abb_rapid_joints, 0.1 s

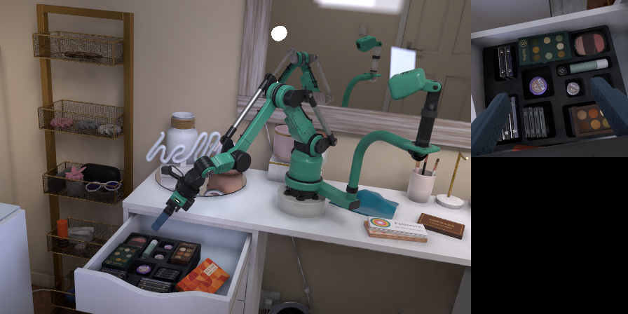R joints -6 43 139 -27 70 -124, 436 -29 799, 39 -39 -83, -70 -71 1, 76. Camera 869 862 1324, -55 -77 -34, -83 56 8
MoveAbsJ [-6.4,43.5,138.8,-27.4,70.1,-124.1], vmax, fine, tool0;
g_MoveTo 75.7;

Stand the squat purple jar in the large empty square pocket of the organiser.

Stop;
